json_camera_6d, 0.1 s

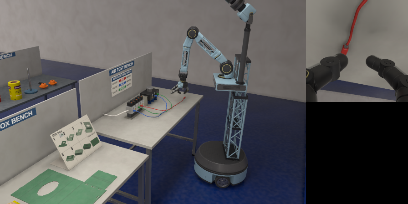R 340 -110 3376, 2 69 72, -99 -6 9, 28, tips 0 -27 176, 30 123 159, 0 25 178, -30 122 160. Base. Camera 1247, 2 -93 -37
{"arm": {"position": [0.340, -0.110, 3.376], "rotation": [-0.109, 0.716, -0.689, -0.994, -0.063, 0.092], "gripper": 0.028, "thumb": [0.000, -0.027, 0.176], "index": [0.030, 0.123, 0.159], "middle": [0.000, 0.025, 0.178], "ring": [-0.030, 0.122, 0.160]}, "base": [0.000, 0.000, 0.000]}

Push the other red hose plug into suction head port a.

{"arm": {"position": [0.366, -0.107, 3.415], "rotation": [-0.177, 0.713, -0.679, -0.982, -0.083, 0.168], "gripper": 0.028, "thumb": [0.000, -0.026, 0.176], "index": [0.030, 0.126, 0.157], "middle": [0.000, 0.025, 0.178], "ring": [-0.030, 0.126, 0.155]}, "base": [0.000, 0.000, 0.000]}
